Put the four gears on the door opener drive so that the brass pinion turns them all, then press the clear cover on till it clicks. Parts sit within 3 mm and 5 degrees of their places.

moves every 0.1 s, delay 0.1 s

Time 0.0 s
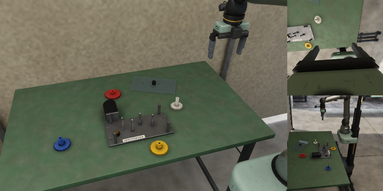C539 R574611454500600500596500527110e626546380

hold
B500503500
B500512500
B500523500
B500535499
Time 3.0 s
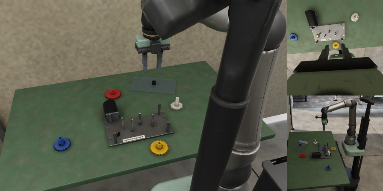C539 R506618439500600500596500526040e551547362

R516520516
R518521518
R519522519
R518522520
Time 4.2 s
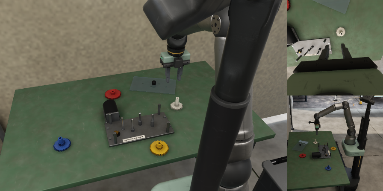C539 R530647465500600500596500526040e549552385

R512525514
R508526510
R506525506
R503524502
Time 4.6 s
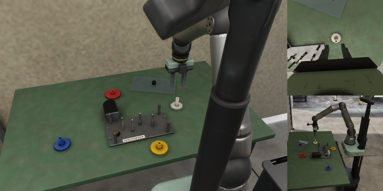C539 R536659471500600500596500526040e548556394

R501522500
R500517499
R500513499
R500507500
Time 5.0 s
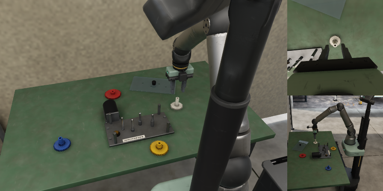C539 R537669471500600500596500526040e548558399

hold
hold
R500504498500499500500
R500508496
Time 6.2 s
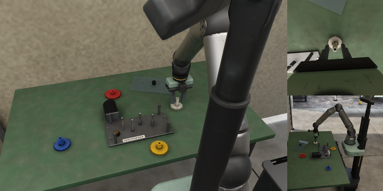C539 R537680469500600500596500527040e547561403

hold
hold
R500500500500500500460
hold
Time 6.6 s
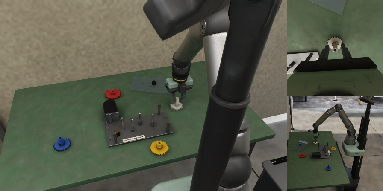C539 R537681469500600500596500527040e547561403

hold
hold
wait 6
R500493500
R500486501
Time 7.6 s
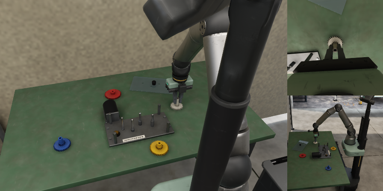C539 R537681469500600500596500527014e547561403

R500481500
R500478499
R499475500
R498473500
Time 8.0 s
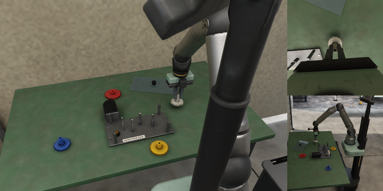C539 R537673469500600500596500527014e548558399

R495471497
R490471492
R482476487
R476483484
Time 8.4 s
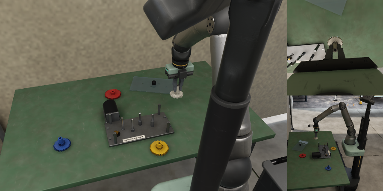C539 R534660467500600500596500527014e548554391

R471491482
R467498481
R466501480
R467501480
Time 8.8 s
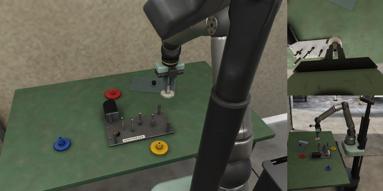C539 R522656459500600500596500527014e546552385

R468500480
R469500481
R470500482
R471501482
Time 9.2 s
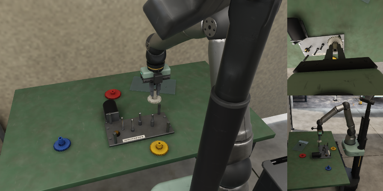C539 R508656450500600500596500527014e543551381

R473501484
R475500486
R477500487
R480501488
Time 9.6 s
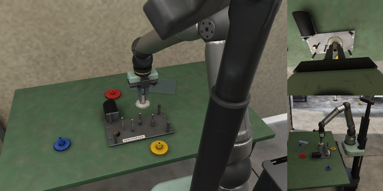C539 R495656443500600500596500527014e540551380

R483501491
R486500493
R493500495
R498500498
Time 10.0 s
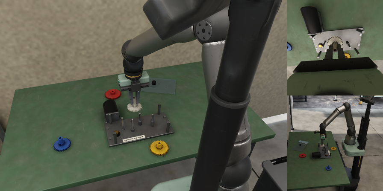C539 R488656439500600500596500527014e538552380

hold
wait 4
R501499500
hold
hold
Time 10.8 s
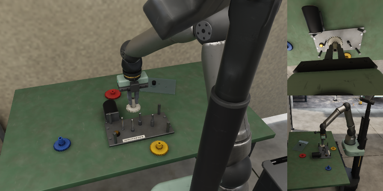C539 R487656438500600500596500527014e538552379

hold
R495502498
R490504494500499500500
R487504491501498500500
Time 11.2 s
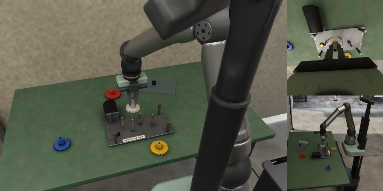C539 R486657438500600500596500527014e538552380

R486504490501498500500
R484505489500498500500
R483506490
R486505490500499500500
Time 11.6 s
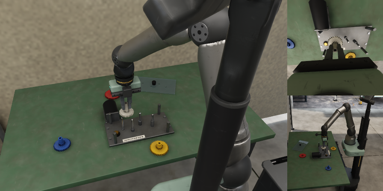C539 R479659433500600501595500530014e535552380

R490504492500499500500
R495502496
hold
R500500500
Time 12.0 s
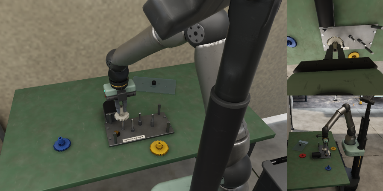C539 R476660430500600501595500531014e533553380

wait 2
R500502500
R500504500
R500505500
R500505500
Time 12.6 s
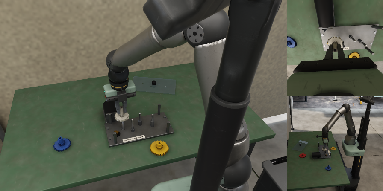C539 R476662430500600501595500531014e533553380

R500506500500499500500
R500500501500500500500
hold
hold
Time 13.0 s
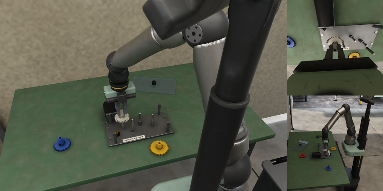C539 R476662430501600500595500531014e532554381

hold
hold
hold
R500500501
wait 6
R500502500
R500504500
R500506500
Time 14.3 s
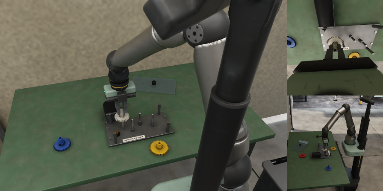C539 R476662430500600500595500531014e532554381

R500507501
R500506501
R500505501
R500505501
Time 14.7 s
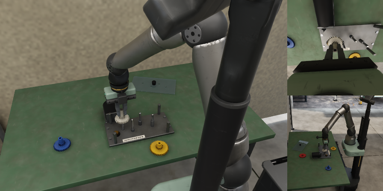C539 R476664430500600500595500531014e532554382

R500505501
R500505501
R500505501
R500505500
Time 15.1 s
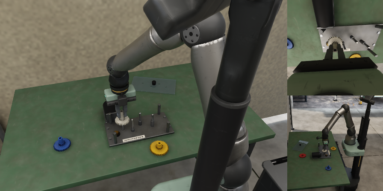C539 R476667430500600500595500531014e531555383

R500505501
R500505501
R500505501
R500505501
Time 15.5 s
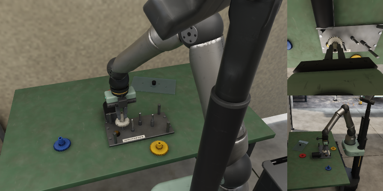C539 R476669430500600500595500531014e530555384

R500505501
R500505501
R500505501
R500505501
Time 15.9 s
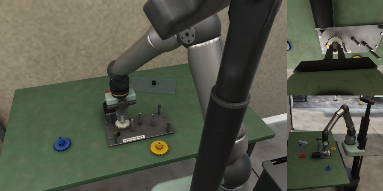C539 R476671430500600500595500531014e529556384

R500505501
R500506501
R500506501
R500505501
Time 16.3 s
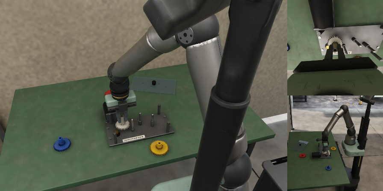C539 R476673430500600500595500531014e528556385

R500505501500499501500
R500505501
R500505501
R500505501
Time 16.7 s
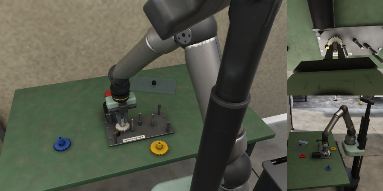C539 R476676430500600500595501532014e527557387

R500505501
R500505501
R500505501
R500507501
